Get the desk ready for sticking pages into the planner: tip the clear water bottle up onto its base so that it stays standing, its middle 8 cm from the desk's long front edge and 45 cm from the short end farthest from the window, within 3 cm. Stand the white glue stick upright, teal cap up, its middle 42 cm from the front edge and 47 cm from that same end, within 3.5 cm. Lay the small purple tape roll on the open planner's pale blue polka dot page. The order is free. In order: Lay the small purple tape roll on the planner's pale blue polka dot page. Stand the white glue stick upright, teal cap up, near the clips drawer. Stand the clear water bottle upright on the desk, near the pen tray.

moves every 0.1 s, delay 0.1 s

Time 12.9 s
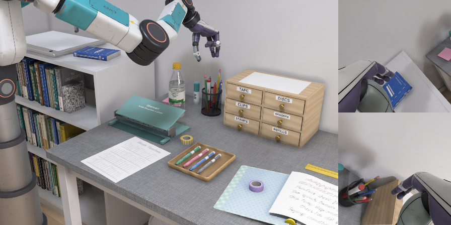C524 R540597598515597479579501562064t515508622i524587623m506587623r491531578l482532570e490564514 L424578637500600499439499421093t515510622i521397619m504395623r487394619l472398598e332559618

hold
hold
hold
L500499500
R500499499e501502500 Le501501502
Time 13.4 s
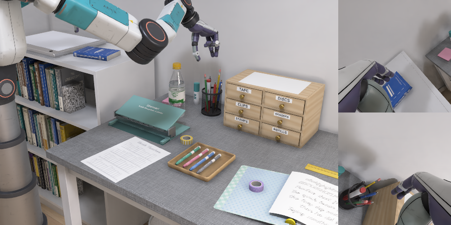C524 R540597599515597479579501562064t515508622i524587623m506587623r491531578l482532570e490564514 L424578637500600499439499421093t515510622i521397619m504395623r487394619l472398598e332559618

Re502504500 Le502503503
Re503506501 Le502505503
Re503507501 L500498500e503507504
R499498500e503509502 Le504509504
